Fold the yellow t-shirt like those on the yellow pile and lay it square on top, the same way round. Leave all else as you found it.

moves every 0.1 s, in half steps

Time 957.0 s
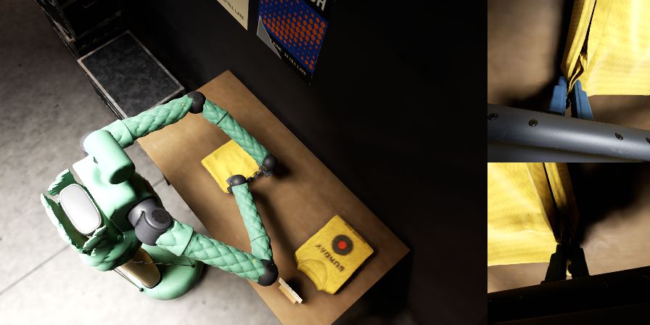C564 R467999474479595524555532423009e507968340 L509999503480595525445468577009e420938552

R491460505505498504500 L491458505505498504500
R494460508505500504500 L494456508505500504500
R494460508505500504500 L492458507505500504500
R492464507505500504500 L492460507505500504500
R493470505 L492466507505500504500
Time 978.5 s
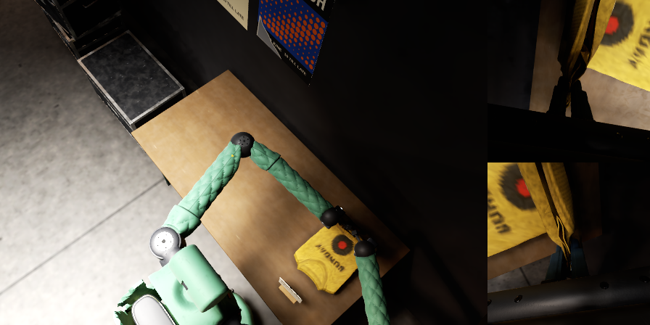C564 R632988372532591527568458560008e612933231 L597984409532591527431542440008e482903468

R470518476505500494500 L469522478505500494500
R472522478504500495500 L471520479505500494500
R475522477504500495500 L470522476505500494500
R473520476505500494500 L472524478505500494500
R470520476505500494500 L470524476504500495500e511518493
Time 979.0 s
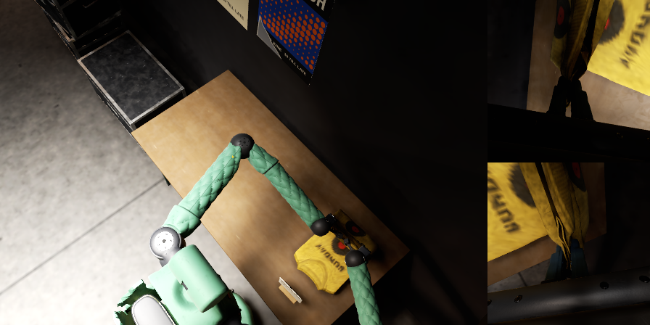C564 R626994366536588530567453558008e609936223 L591991404536588531434547442008e482907469

R471520479505500494500e492512484 L469524478505500494500e508516493
R471522479505500494500e494506485 L469522478505500494500
R471522479505500494500e492510484 L469526478505500494500
R472524480505500494500 L469528478505500494500
R474524482505500494500 L471528479504500495500
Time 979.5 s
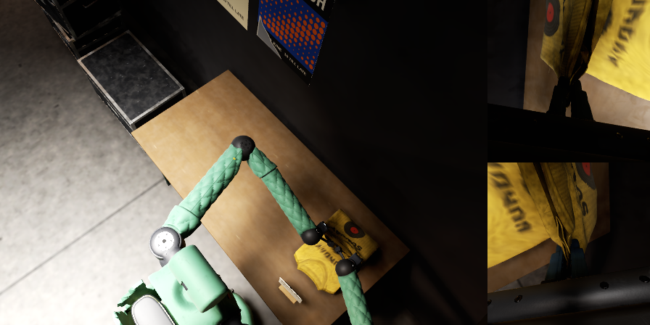C564 R619999360541584535564446555008e607938217 L583999397541584535436554445008e483910468

R474526482504500495500 L472528480504498495500
R472524480504500495500 L472528480504498495500
R473524479504500495500 L473528479505500494500
R473524479505500494500 L475530477505500494500
R473526479505500494500 L473530476505500494500e516526487
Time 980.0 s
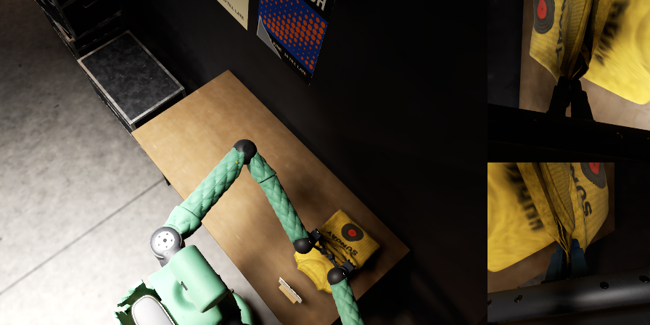C564 R613999355544581538562442553008e604942211 L577999392544581538439558446008e485917467

R474526482504500495500 L473530479504500495500
R478522485502500497500 L477522484502500497500
R485514490502500497500 L482516491502500497500
R491504495 L491504495
L494500498
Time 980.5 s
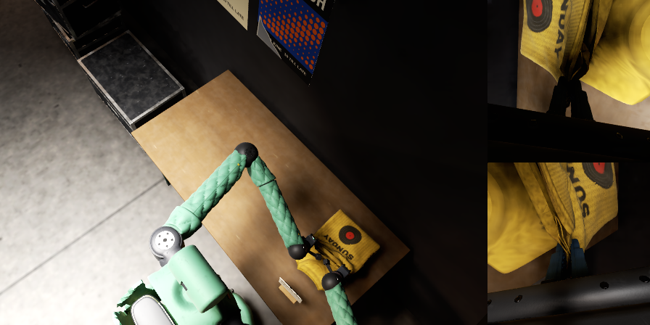C564 R609999352546579540560439552008e602944208 L573999389547579540441561448008e486921466

hold
hold
hold
hold
R498496499
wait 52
R492500497501500498500 L494500498501500498500
R488502493502500497500 L489502494502500497500
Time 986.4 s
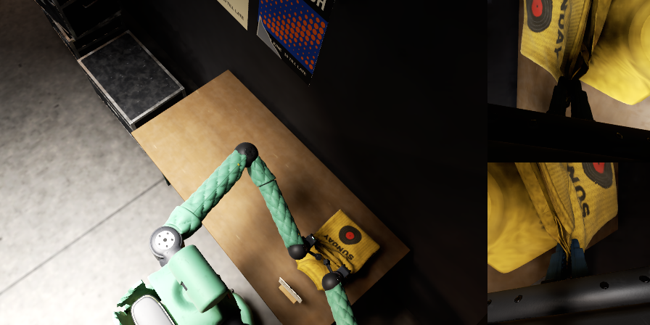C564 R609999352547579540560439552008e601944208 L573999389547579540441561448008e486921466

R484504488504500495500 L484506488504500495500
R481506485504500495500 L481510482504500495500
R480508484504498495500 L480512484504500495500
R478508485504498495500 L478512485504500495500
R480510484504500495500 L478512485504500495500
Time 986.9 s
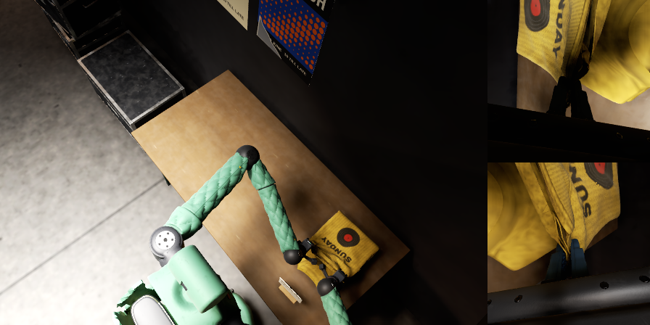C564 R605999348549576543557435550008e599945204 L569999385549576542443565450008e488925464

R480512484504500495500 L478514485505500497500
R480512484505500494500 L480516487505498494500e514518486
R481514485505500494500 L483516489505498494500
R484518488504500495500 L484518488504500495500
R485520490504500495500 L486520489504500495500
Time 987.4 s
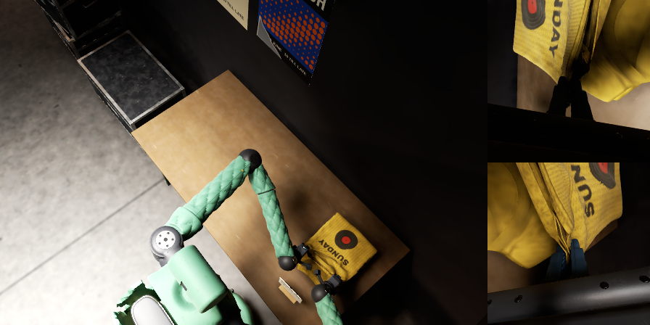C564 R600999344552572546554431547008e597947200 L564999381553572545446569452008e490930461

R488520493 L488524493
R488522496 L491526495502500497500
R491524498501500498500 L494526498
R494524498 L494524498
R497520498501500498500 L494520498501500498500e506514492
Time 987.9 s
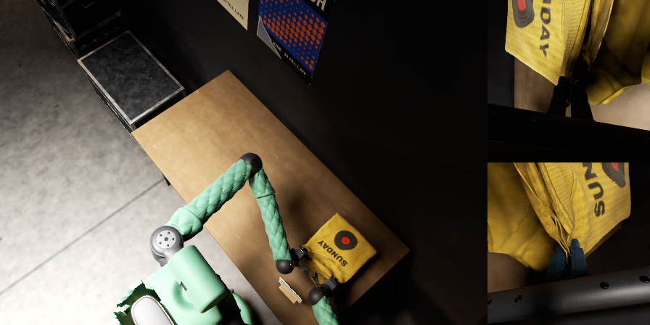C564 R598999343554570547553429546008e595951200 L563999380554570546447571454008e491936459

R496514499 L495514496e509508492
R496506499500500497500 L497506498
hold
R497496500
hold
hold
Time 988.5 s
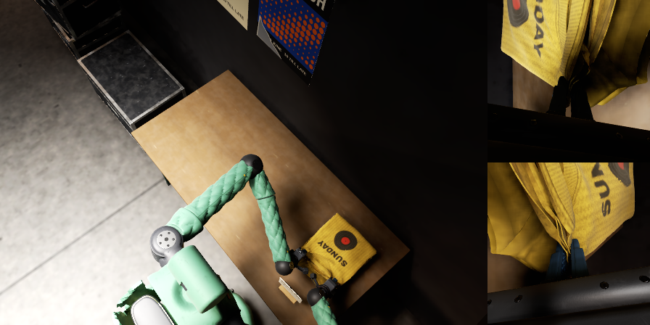C564 R598999342554570547552428546008e595952200 L562999379554570547448572454008e492937458

hold
R492498497 L496498499
R488502493 L497502498
R485504490 L494504498
R485502490e502498501 L494502498
R489500494
